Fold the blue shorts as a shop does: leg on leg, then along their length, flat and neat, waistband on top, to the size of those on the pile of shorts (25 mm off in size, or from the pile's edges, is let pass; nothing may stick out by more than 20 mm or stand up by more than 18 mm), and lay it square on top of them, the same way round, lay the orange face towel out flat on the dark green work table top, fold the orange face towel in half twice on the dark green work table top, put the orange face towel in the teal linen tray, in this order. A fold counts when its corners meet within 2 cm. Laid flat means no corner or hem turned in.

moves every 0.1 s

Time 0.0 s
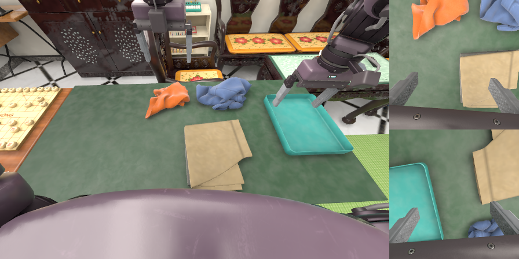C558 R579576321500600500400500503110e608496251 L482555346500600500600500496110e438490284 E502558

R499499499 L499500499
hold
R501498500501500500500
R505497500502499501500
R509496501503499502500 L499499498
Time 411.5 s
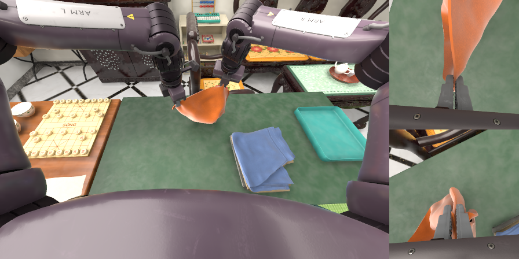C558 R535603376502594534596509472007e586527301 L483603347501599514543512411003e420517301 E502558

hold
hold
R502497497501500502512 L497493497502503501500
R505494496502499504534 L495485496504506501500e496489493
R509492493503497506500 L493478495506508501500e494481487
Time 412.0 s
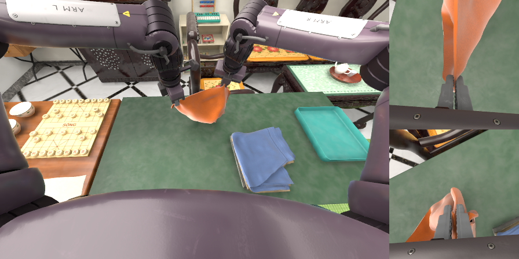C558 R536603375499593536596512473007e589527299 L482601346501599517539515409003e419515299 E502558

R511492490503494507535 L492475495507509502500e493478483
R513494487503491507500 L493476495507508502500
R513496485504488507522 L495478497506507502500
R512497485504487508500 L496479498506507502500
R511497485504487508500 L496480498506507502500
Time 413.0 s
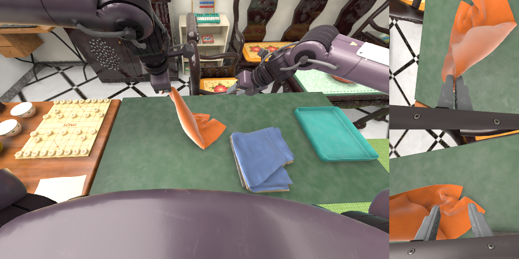C558 R543601361460583539592535519043e619537276 L477580344501593537515537408003e410503286 E502558

R492507483506486504500 L497488498503503501500
R492507483506487504500 L497488498503503502500
R492507482505487505504 L497488498504503502500
R492507483505486505497 L497489498504503501500e498495493
R492508484506486504500 L497489498503503501500
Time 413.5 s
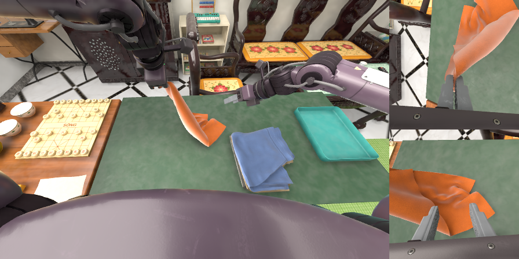C558 R539606352444575535580539545047e624543269 L476574344501590543509543410003e409501283 E502558

R491508483506486504500 L497489498503504501500e500492490
R492508482505486504500 L497488498504504501500
R493507482505487505500 L496488498504503501500
R493507483505487505500 L496488498503503502500e499496493
R494505486504489503500e501501499 L497490498502503501500
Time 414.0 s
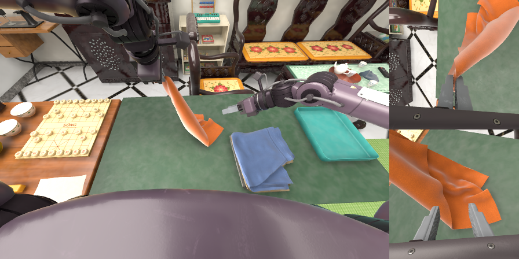C558 R535610343430566526562539568044e627546264 L474568344502587548502548413003e407497277 E502558

R495504490503492502500 L498493498502502501500
R497501494 L498496499
hold
hold
hold
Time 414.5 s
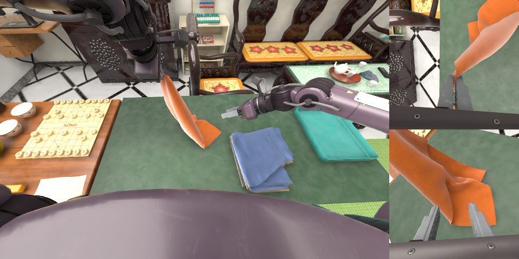C558 R534612341427564523556538573044e627547263 L474567344502587550500550413003e407497276 E502558

hold
hold
hold
hold
hold
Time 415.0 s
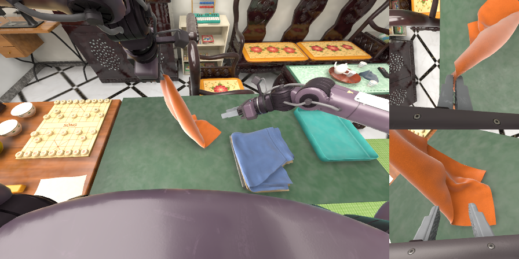C558 R534612341427564523556538573044e627547263 L474567344502587550500550413003e407497276 E502558

hold
hold
hold
hold
hold
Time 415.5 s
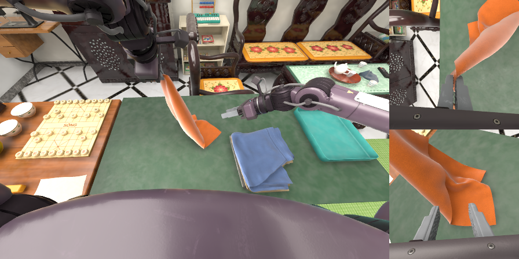C558 R534612341427564523556538573044e627547263 L474567344502587550500550413003e407497276 E502558

hold
hold
hold
hold
hold
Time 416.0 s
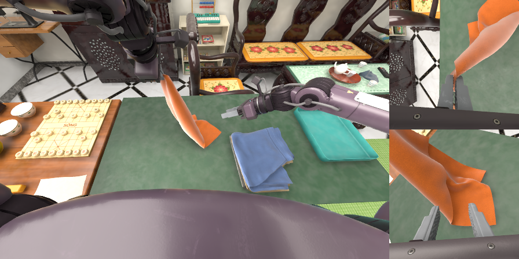C558 R534612341427564523556538573044e627547264 L474567344502587550500550413003e407497276 E502558

hold
hold
hold
hold
R497502503500503499500 L498500498500501500500
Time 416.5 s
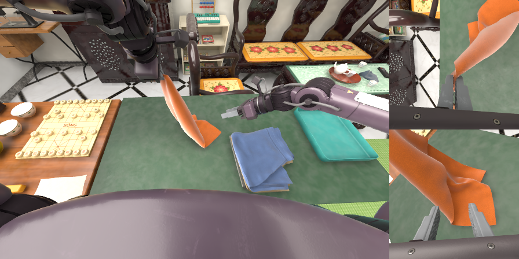C558 R534612341427565523557538573044e627547264 L474567344502587550500550413003e407497276 E502558

R495506507499506497500 L496501498500502500500
R492510511498510494500 L494503499499503501500
R491512515498513493500 L493505499499503502500
R490512515498514493500 L493506499499503502500
R491512515497514492500 L493505498498503502500
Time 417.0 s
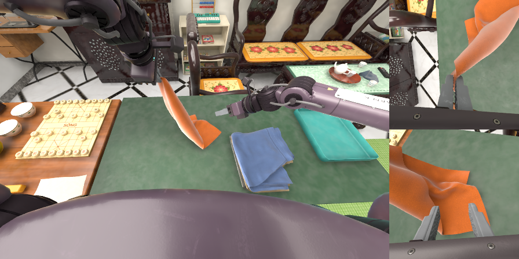C558 R530618348441573534575534557044e623547272 L471570343502588548494548412003e405498276 E502558

R490512515497514492500 L493505498498504502500
R490512515498514493504e480495528 L493505498499504502500
R491512514498514492500 L493505498499504502500
R492512514497514492500 L493504498499503502500
R492512514497514493500 L493505498498503502500
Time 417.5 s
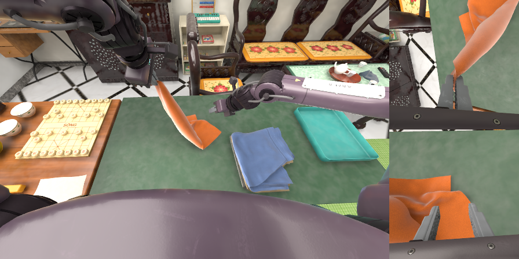C558 R525625357463582543591524533048e612544286 L468572343502589545486545412003e403500276 E502558

R492513514497514493505 L493505498498504502500
R490513514497513492500 L493505498499504502500
R489513513498513492497 L492506497499504502500
R488514511498514493500 L492506498498504502500
R487516509497514495500 L492506498497504502500
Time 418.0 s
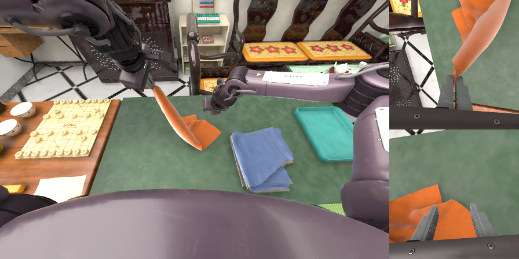C558 R520633365485588545599513507049e595546300 L464576343502591542478541412003e400502275 E502558

R485517509497514496507 L491507498497505502500
R484518509497514497500 L491508499497506502500
R481518507498514497500 L491508499497507503500e497503499
R479519507498515497500 L490508498497507503500
R479519507497515497500 L490507497498506503500
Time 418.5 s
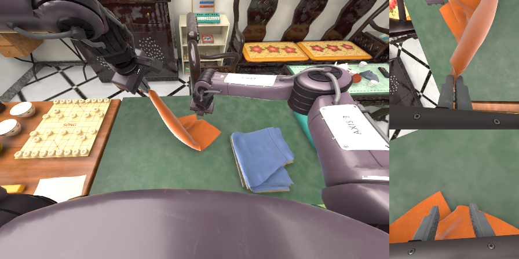C558 R510644370503591541598506479046e572552309 L458580342502593536466535413003e398504274 E502558

R480519507497514497500 L490508497497506502500
R481519507498514497500 L491508498497507503500
R482518506498513498500 L491508498497506503500
R485514504498511498500 L493505498498505502500
R491510503499508498500 L496503498498504501500
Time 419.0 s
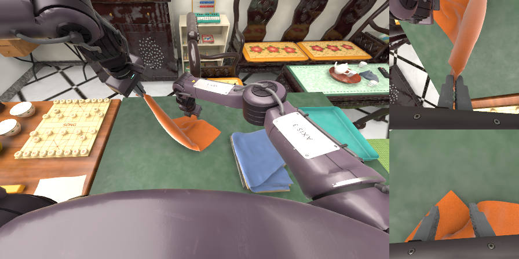C558 R500653373516593534590500456046e545562308 L453584342502595531455529415003e395507274 E502558

R496504501500504499500 L499501498499502501500
hold
hold
hold
hold
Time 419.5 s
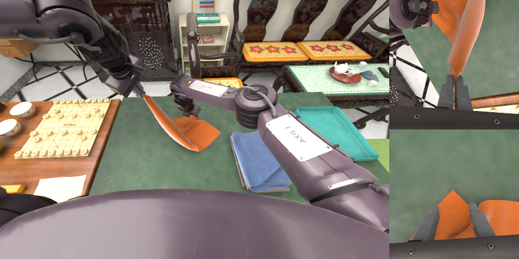C558 R499654374518593534589500454046e540563306 L453585342501595531454528416003e395507274 E502558

hold
hold
L502499499
hold
hold
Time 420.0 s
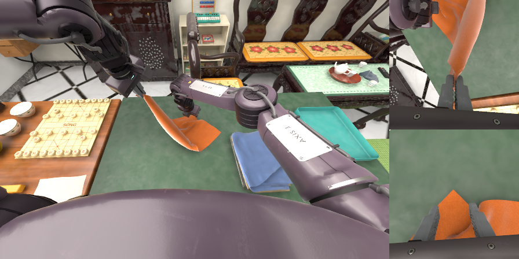C558 R499654374518592534589500455046e540563306 L453585342501595531454528416003e395507274 E502558

hold
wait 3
R501502499
R502504500
R502506501
R503507501
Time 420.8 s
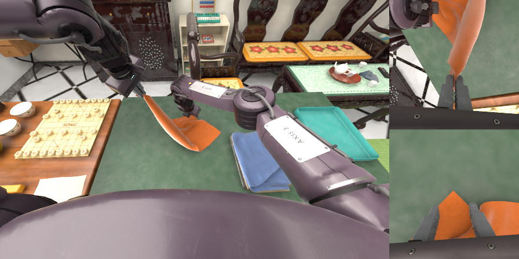C558 R499656374518592534589500454046e539564306 L453585342501595531454528416003e395507274 E502558

R503508501
R503508501
R503508501
R503508501
R503507500
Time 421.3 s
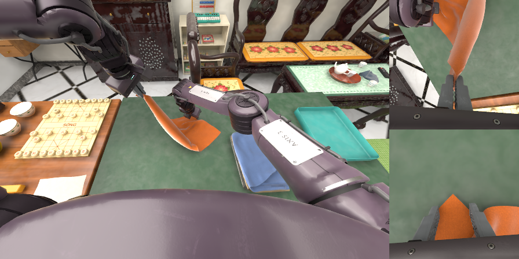C558 R500661376518593534589499455046e537568304 L453585342501595531454528416003e395507274 E502558

R503504500
hold
hold
hold
R502501499500500500494
hold
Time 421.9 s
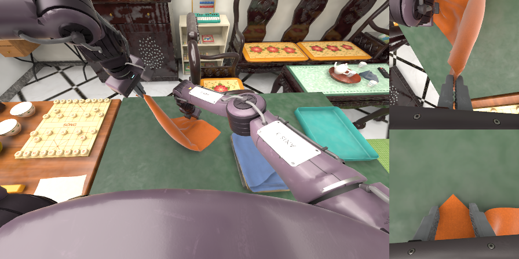C558 R501662377517592534589500455046e536568304 L453585342501595531454528416003e396507274 E502558

R502501498
hold
hold
hold
R502501497500500501494
hold
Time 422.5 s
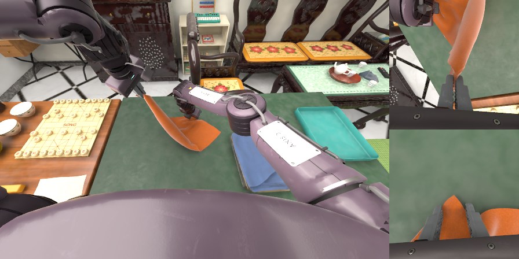C558 R501662377517592534589500455035e537568305 L453585342502595531454528416003e396507274 E502558

hold
hold
R502501498499500500494
hold
hold
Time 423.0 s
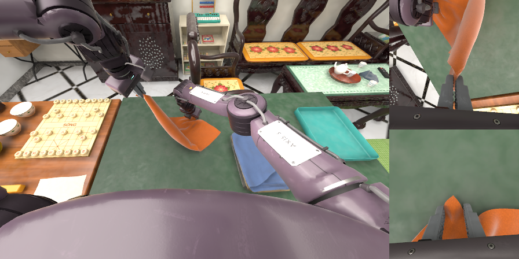C558 R501662377517593534589500455029e537568304 L453585342501595531454528416003e395507274 E502558

hold
R502501497500501500494
hold
R502501497500500500500
hold
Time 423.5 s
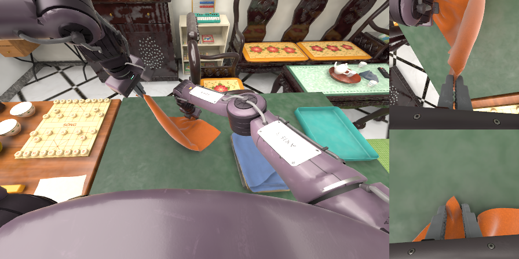C558 R501662377517593534589500454023e537568304 L453585342502595531454528416003e396507274 E502558

R502501498500500500494
hold
hold
hold
R502501497499500500494
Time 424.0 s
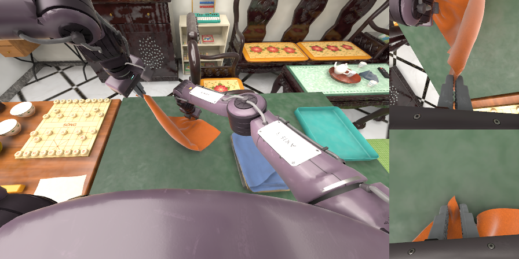C558 R501662377517592534589500454017e537568304 L453585342501595531454528416003e395507274 E502558

hold
R502501497500500500500
hold
R502501498500500500496
hold
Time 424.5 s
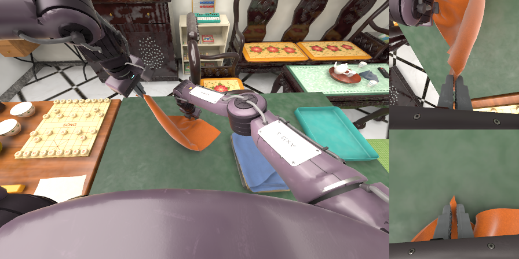C558 R501662377517592534589500455008e536568304 L453585342501595531454528416003e395507274 E502558

hold
hold
R502501497500500500497
hold
hold
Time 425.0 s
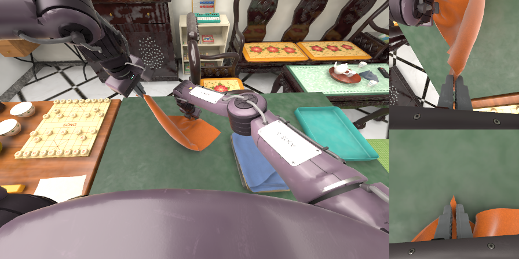C558 R501662377517592534589500455006e537568304 L453585342501595531454528416003e395507274 E502558

hold
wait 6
R502493496 L498498500500502500500
R502484495500501501500 L495498500500505500500
R503473496500501502500 L491498500500509499500
R503466495500501502500 L489498500500511499500
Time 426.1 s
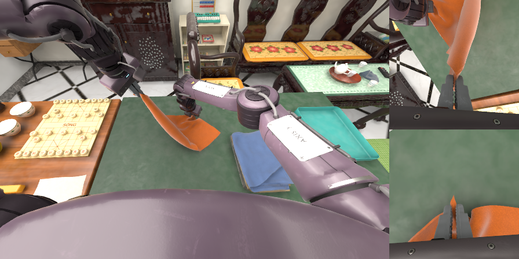C558 R501654375516593534589502454006e542564307 L450584342506595530447529420003e392509272 E502558

R504462494501501502500e516476507 L488497500500511499500e487514495
R505463493501502502500 L488496501500511499500
R507464491500502502500 L488496501500512499500
R507465490500501503500 L487496500500512499500
R508465488500501504500e521477502 L487496500501511499500
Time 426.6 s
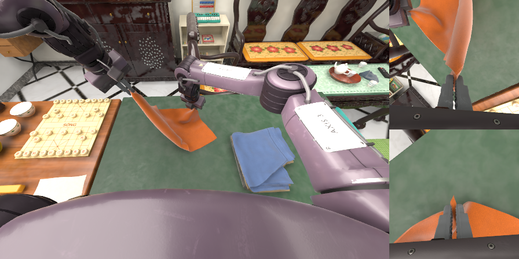C558 R504634372512593535587507452006e554552310 L443583343514595528431530434003e386515267 E502558

R508465487500502505500e520470500 L486495501501511499500
R508466486500502505500e518467498 L485494501501511499500e491512495
R508466486499501505500e517466495 L485495500501511498500
R509467486499501505500e517467493 L485496500501511498500
R509467486499502505500 L485494501501511499500
